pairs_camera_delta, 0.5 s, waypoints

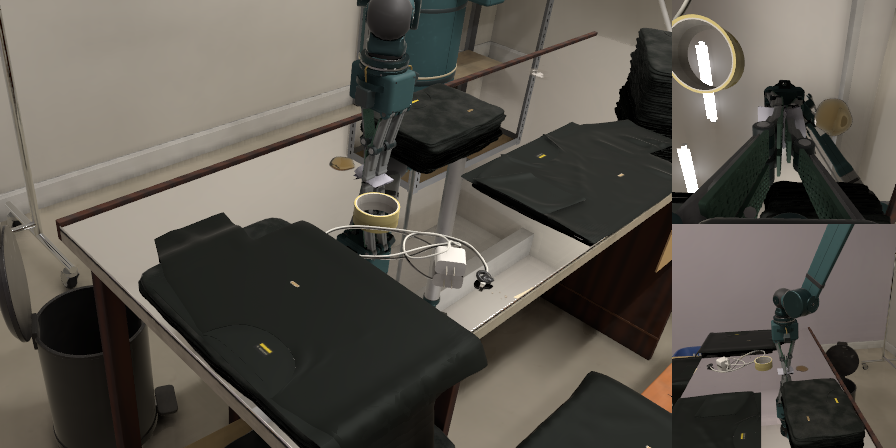R 73 -116 1442, -7 83 55, -68 -44 58, 2. Camera 1471, 7 -83 -55

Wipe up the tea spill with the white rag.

position x=-16 y=-6 z=+15 rotation rx=+0.3 ry=-0.1 rz=+0.1 grip=-2
